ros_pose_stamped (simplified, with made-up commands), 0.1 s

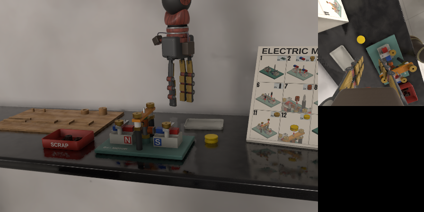R 480 -589 138, 1 0 -100, -77 64 0, 52. Camera -516 -565 376, 97 4 -26, 3 -100 -5
pose: {position: {x: 0.4803, y: -0.5888, z: 0.1378}, orientation: {x: -0.424, y: 0.906, z: -0.001, w: 0.003}}
gripper: {position: 0.0519}

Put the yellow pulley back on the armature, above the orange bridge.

pose: {position: {x: 0.4767, y: -0.6128, z: 0.1216}, orientation: {x: -0.617, y: 0.787, z: -0.002, w: 0.000}}
